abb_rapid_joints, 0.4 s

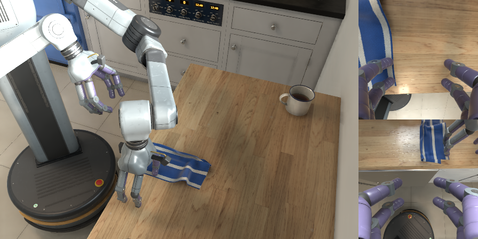R joints 61 5 -83 115 39 -90 147, 451 276 1052, 35 35 -87, 71 -70 0, 60, tips 22 -39 176, 22 40 176, -22 40 176, -22 -40 176. L joints 49 41 -41 72 -122 93 -28, 708 278 934, 6 -6 -100, 71 -69 9, 99, tips 22 59 176, 22 -59 176, -22 -59 176, -22 59 176. Torso joints 716. Camera 1226 172 1757, -63 28 -73, 41 91 0
T_ROB_R: MoveAbsJ [61.0,4.5,-83.4,115.3,39.5,-89.9,146.8], vmax, fine, tool0;
T_ROB_R: g_MoveTo 59.7;
T_ROB_R: Set_thumb [22.1,-39.4,175.9];
T_ROB_R: Set_index [22.1,39.5,175.9];
T_ROB_R: Set_middle [-22.1,39.7,175.8];
T_ROB_R: Set_ring [-22.1,-39.8,175.8];
T_ROB_L: MoveAbsJ [48.9,41.0,-40.8,72.3,-122.0,92.8,-28.2], vmax, fine, tool0;
T_ROB_L: g_MoveTo 99.0;
T_ROB_L: Set_thumb [22.1,59.1,175.8];
T_ROB_L: Set_index [22.1,-59.1,176.1];
T_ROB_L: Set_middle [-22.1,-59.2,176.1];
T_ROB_L: Set_ring [-22.1,59.1,176.0];
Set_torso [715.7];

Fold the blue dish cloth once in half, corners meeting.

T_ROB_R: g_MoveTo 59.9;
T_ROB_R: Set_thumb [22.1,-39.5,176.4];
T_ROB_R: Set_index [22.1,39.9,176.0];
T_ROB_R: Set_middle [-22.1,39.6,175.9];
T_ROB_R: Set_ring [-22.1,-40.0,175.9];
T_ROB_L: MoveAbsJ [47.8,42.4,-41.2,74.6,-121.0,92.7,-30.9], vmax, fine, tool0;
T_ROB_L: g_MoveTo 100.0;
T_ROB_L: Set_thumb [22.1,58.6,175.8];
T_ROB_L: Set_index [22.1,-60.0,176.1];
T_ROB_L: Set_middle [-22.1,-59.6,176.2];
T_ROB_L: Set_ring [-22.1,59.1,175.8];
